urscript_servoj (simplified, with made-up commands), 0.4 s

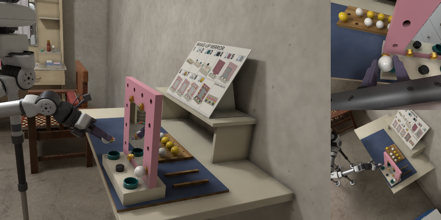R joints 109 77 -84 119 -86 49 -42, 686 -262 112, 76 28 -58, 56 -74 37, 32. Torso joints 549. Base. Camera 909 -1170 501, -2 96 -28, 100 4 7
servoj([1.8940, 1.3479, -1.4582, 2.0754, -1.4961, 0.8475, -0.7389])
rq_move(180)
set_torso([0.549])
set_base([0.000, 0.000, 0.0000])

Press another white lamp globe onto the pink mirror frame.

servoj([1.8866, 1.1482, -1.4380, 1.9162, -1.2643, 0.8138, -0.7607])
rq_move(198)
set_base([0.000, 0.000, -0.0001])
